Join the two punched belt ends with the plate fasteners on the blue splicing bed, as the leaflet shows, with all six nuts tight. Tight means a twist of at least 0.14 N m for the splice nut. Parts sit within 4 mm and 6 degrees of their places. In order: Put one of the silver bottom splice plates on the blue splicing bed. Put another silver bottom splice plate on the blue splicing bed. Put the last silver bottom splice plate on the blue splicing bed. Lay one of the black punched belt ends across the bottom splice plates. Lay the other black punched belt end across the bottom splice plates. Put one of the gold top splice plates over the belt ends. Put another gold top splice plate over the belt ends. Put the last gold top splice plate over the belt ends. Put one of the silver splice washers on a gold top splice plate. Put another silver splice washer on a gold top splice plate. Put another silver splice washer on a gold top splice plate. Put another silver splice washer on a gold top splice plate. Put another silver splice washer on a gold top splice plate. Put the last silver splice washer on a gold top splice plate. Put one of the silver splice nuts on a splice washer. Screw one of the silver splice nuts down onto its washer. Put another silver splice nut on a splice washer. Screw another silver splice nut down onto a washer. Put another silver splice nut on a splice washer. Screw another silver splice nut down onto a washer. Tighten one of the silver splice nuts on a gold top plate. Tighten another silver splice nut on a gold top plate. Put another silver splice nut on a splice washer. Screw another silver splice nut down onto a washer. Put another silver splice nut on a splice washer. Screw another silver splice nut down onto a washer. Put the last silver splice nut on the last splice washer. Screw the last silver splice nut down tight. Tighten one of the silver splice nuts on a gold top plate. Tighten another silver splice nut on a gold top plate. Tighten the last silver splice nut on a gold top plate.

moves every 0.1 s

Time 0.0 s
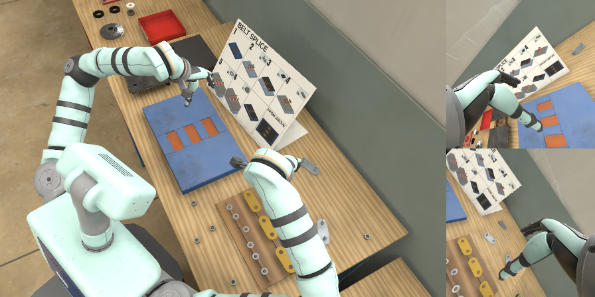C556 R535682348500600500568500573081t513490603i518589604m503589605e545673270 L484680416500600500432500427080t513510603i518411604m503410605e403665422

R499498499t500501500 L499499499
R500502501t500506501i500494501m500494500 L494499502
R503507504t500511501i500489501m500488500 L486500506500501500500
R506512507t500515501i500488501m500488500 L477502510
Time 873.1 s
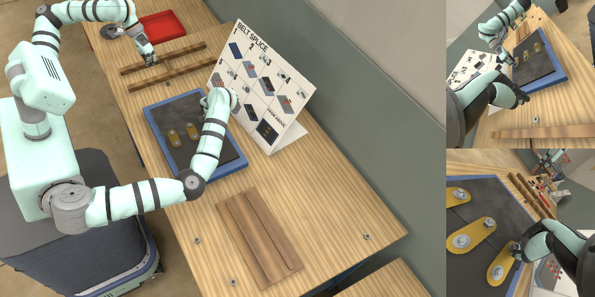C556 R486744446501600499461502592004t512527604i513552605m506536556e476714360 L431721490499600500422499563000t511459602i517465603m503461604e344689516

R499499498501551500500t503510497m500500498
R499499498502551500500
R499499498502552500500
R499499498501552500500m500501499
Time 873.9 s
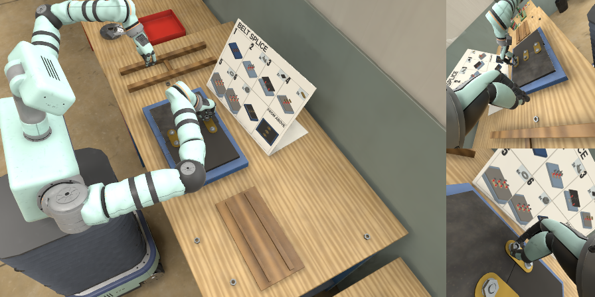C556 R486744446499600500592501539005t513528604i513552605m506537553e477701360 L431721491499600500422499563000t511459602i517465603m503461604e344689516

R499498499500552499500
R500498499499552499500e476475545
R500498499499546499500
R500497499500536499500
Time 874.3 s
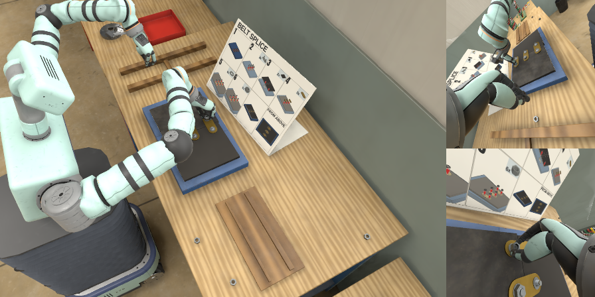C556 R486744447500600500595500469005t513527604i513552605m506537553e468691377 L431721491499600500422499563000t511459602i517465603m503461604e344689516

R500497499500523499500
hold
hold
Rt503510497i501491497m500501499
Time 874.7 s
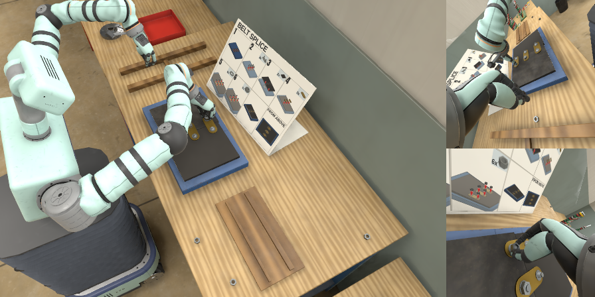C556 R486744447500600500590500456005t512527604i513552605m506537553e464689382 L431721491499600500422499563000t511459602i517465603m503461604e344689516

R499498498t501505499i500496499
R499499498500501500500t499500500i500501500m500499500
Rt499499500m500499501
R499498498500500500500t500498500i500502500
Rt500498500i500502500
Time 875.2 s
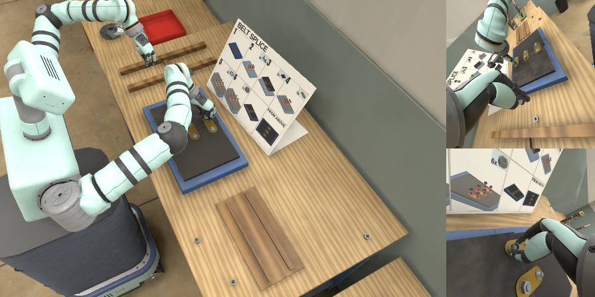C556 R486744446500600500590500455008t512525604i513554605m506537554e464689382 L431721491499600500422499563000t511459602i517465603m503461604e344689516

Rt500497500i500503500
R500499499t501493500i500507500m500500503
Rm500500505
Rm500499506
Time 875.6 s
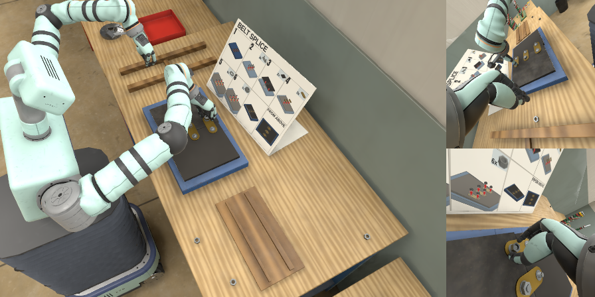C556 R486744447500600500590500455016t512520605i513560606m506537556e464689382 L431721491499600500422499563000t511459602i517465603m503461604e344689516

R499498498m500500505
Rm500500504
hold
R499498499500492500500
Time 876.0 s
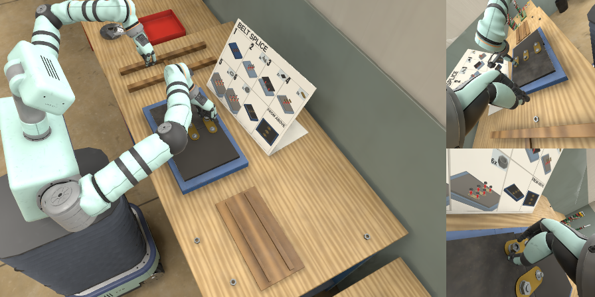C556 R486744447500600500590500457019t513518604i513561606m506537562e464689382 L431721491499600500422499563000t511459602i517465603m503461604e344689516

R499499499500481500500
R499499498500468500500
R499499498500456500500
R499499498500450500500
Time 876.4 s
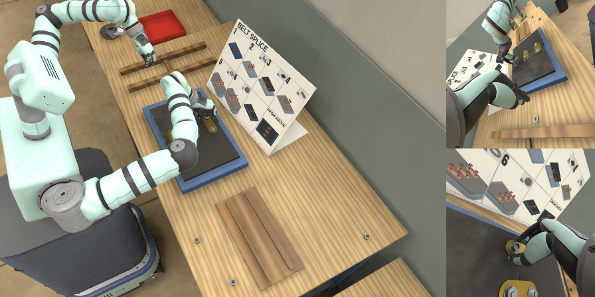C556 R485744447500600499600500501019t513518604i513561606m506537562e472694372 L431721491499600500422499563000t511459602i517465603m503461604e344689516

R500499498500449501500
R500498499500449501500
R500498499501449500500
R500499499501448500500
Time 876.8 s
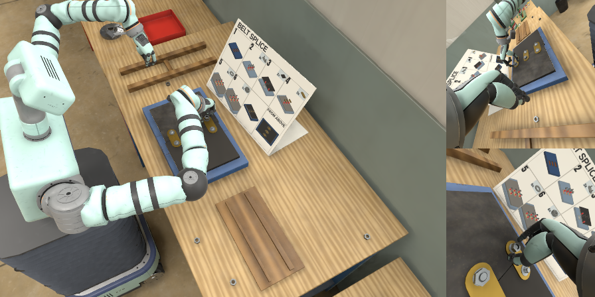C556 R486744446501600499563500578019t513518604i513561606m506537562e478704356 L431721491499600500422499563000t511459602i517465603m503461604e344689516

R500499498501448501500
R500499498500449501500
R500499499500449501500
R499499499500449501500
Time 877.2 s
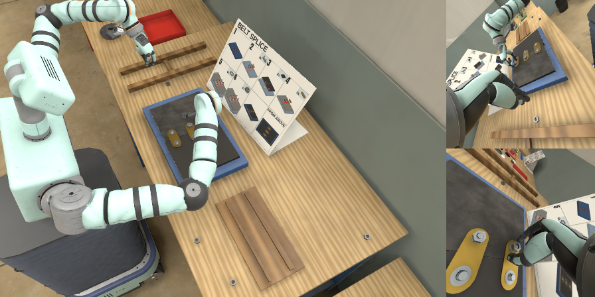C556 R486744446501600499489501599019t513518604i513561606m506537562e478711352 L431721491499600500422499563000t511459602i517465603m503461604e344689516

R499499499501449501500
R499499500500448501500
R499498500500448500500
R499498499500455500500
